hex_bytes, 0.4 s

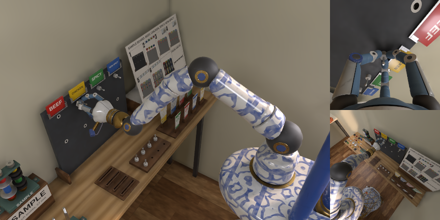R -329 765 933, -84 2 55, -2 -100 1, 12, tips 0 -17 144, 10 5 144, -11 6 144. Base. Camera 1088, 0 65 76, 100 0 0

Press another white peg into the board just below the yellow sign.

7FD7FB844800800800FFF800800800800800800800800800800800800
